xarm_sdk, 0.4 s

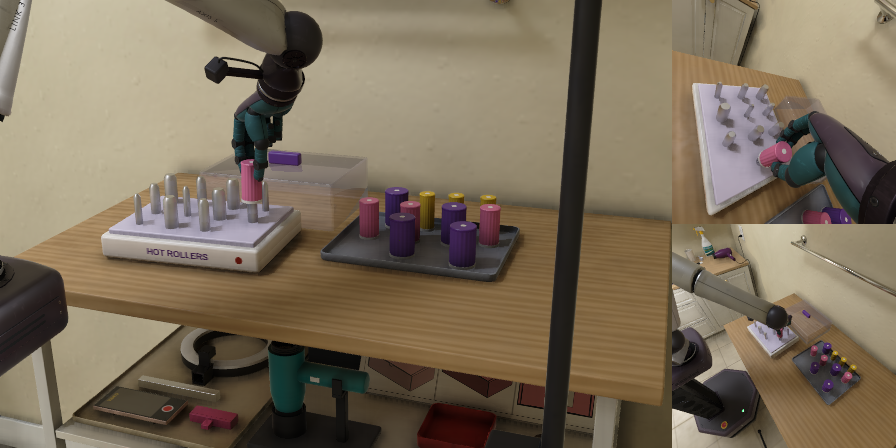R 493 -197 134, -1 4 -100, 71 70 2, 23, tips 15 27 124, 24 67 125, 6 64 125, -10 43 56, -22 42 51. Base. Camera -653 -699 488, 90 29 -34, 30 -95 -2
arm.set_servo_cartesian([493.4, -197.0, 133.7, 178.7, -1.9, 134.6])
arm.set_gripper_position(207)
arm.move_thumb(15.2, 27.1, 124.4)
arm.move_index(23.6, 66.7, 125.2)
arm.move_middle(6.2, 64.4, 125.2)
arm.move_ring(-10.4, 43.1, 56.1)
arm.move_little(-22.2, 42.2, 51.0)
base.move(0.0, 0.0, 0.0)

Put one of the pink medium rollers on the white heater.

arm.set_servo_cartesian([492.2, -195.0, 127.5, 179.6, -0.1, 134.6])
arm.set_gripper_position(75)
arm.move_thumb(16.3, 43.3, 120.1)
arm.move_index(22.2, 57.0, 122.5)
arm.move_middle(6.0, 57.0, 122.1)
arm.move_ring(-10.7, 42.5, 55.6)
arm.move_little(-21.6, 41.3, 50.6)
base.move(-0.1, 0.1, 0.0)
